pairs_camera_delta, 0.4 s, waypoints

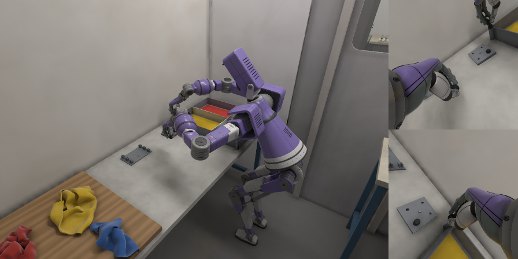R -144 -118 1788, 2 85 53, -97 -11 21, 10, tips 15 35 124, 22 60 125, 4 61 125, -13 54 122. L -147 37 1530, 3 85 52, 79 30 -53, 11, tips 15 -33 124, 22 -60 125, 4 -59 126, -13 -54 122. Base. Camera 1760, -2 -85 -52

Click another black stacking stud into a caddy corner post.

R: position x=+96 y=-72 z=+102 rotation rx=+0.2 ry=+10.4 rz=+6.0 grip=-10 thumb thumb_x=+3 thumb_y=+24 thumb_z=-10 index index_x=-1 index_y=-16 index_z=-7 middle middle_x=+1 middle_y=-10 middle_z=-4 ring ring_x=+0 ring_y=+0 ring_z=+0 | L: position x=+0 y=+0 z=+0 rotation rx=-0.1 ry=+0.0 rz=+0.0 grip=-11 thumb thumb_x=+3 thumb_y=-18 thumb_z=-6 index index_x=-2 index_y=+11 index_z=-4 middle middle_x=+0 middle_y=+7 middle_z=-4 ring ring_x=+0 ring_y=+0 ring_z=+0 | base forward=+0 left=+0 turn_left=+0.0
